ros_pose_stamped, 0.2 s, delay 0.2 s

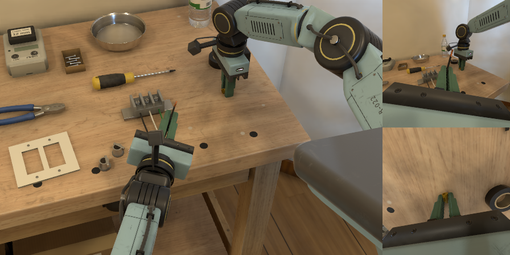R 493 -597 13, 0 -2 -100, 72 -70 1, 12. L 509 -336 129, 30 -95 1, -92 -30 -25, 3. Camera 166 287 813, 30 -64 -71, -89 -45 2
right_pose: {position: {x: 0.4928, y: -0.5971, z: 0.0125}, orientation: {x: 0.921, y: 0.388, z: -0.005, w: 0.009}}
right_gripper: {position: 0.0118}
left_pose: {position: {x: 0.5094, y: -0.3357, z: 0.1294}, orientation: {x: 0.512, y: -0.482, z: 0.621, w: 0.345}}
left_gripper: {position: 0.0032}

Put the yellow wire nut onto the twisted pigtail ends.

right_pose: {position: {x: 0.4929, y: -0.5973, z: 0.0124}, orientation: {x: 0.922, y: 0.388, z: -0.005, w: 0.008}}
right_gripper: {position: 0.0079}
left_pose: {position: {x: 0.5095, y: -0.3357, z: 0.1294}, orientation: {x: 0.511, y: -0.482, z: 0.622, w: 0.345}}
left_gripper: {position: 0.0001}
